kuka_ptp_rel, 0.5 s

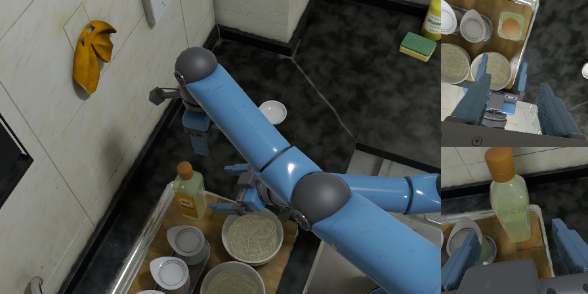R joints -22 7 92 -23 -45 27, 638 -58 202, 84 4 -54, 5 -100 0, 94. L joints -26 66 42 0 -107 -148, 672 -76 388, 0 0 -100, 9 -100 0, 59. Torso joints 805. Camera 332 459 1358, 26 -46 -85, -91 -40 -7

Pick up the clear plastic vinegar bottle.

R: PTP_REL {A1 -1.11, A2 -0.54, A3 -1.05, A4 -3.49, A5 2.53, A6 3.73}
L: PTP_REL {A1 -2.49, A2 0.27, A3 -0.41, A4 0.03, A5 0.15, A6 -17.30}
